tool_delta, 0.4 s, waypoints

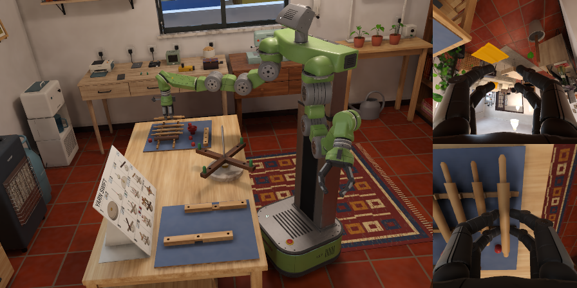R -361 966 2062, 0 100 0, 0 0 100, 12, tips 18 -14 145, 18 14 145, -18 14 146, -18 -14 145. L 340 790 1012, -30 70 -65, 91 0 -42, 37, tips 19 27 146, 18 -26 146, -18 -26 146, -18 26 147. Base. Camera 1032, -4 50 87, 100 7 0

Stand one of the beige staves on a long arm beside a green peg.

R510459450493520501488t500514494i500480491m500479491r500520490 L500500500500500500501t500499500i500500500m500501500r500500500 B500500500
